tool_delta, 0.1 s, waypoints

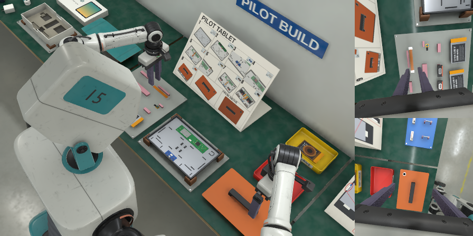R 310 1147 540, 0 100 0, -73 0 -69, 128. L -62 1253 1132, 0 100 -1, -68 -1 -73, 28. Base. Camera 1313, 2 80 60, 100 -3 0

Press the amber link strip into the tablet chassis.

R500500501500500499500 L486494526500499507500 B500500500
